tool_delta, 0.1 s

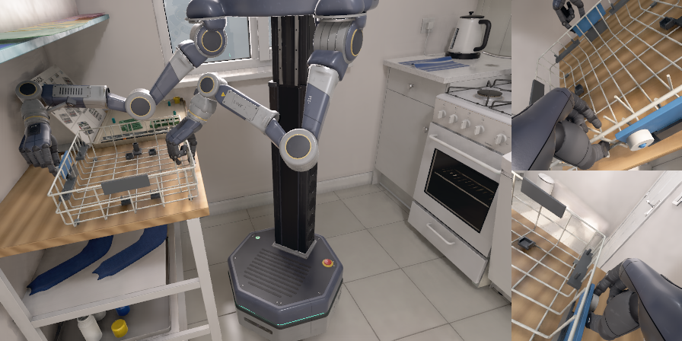R -597 414 780, 14 98 -13, 29 -17 -94, 11, tips 15 28 124, 16 65 125, 6 44 68, -10 41 60, -21 40 54. L -242 432 836, 0 100 0, 95 0 33, 10, tips 15 -29 124, 15 -64 125, 6 -43 75, -10 -40 66, -21 -39 59. Base. Camera 1328, -3 50 87, 100 6 0

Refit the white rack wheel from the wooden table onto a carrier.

R500500500500500500489t501511497i502489497m500500498r500501497l500500498 L500500500t500499500i500500500m500499501r500500500l500500500 B500500500
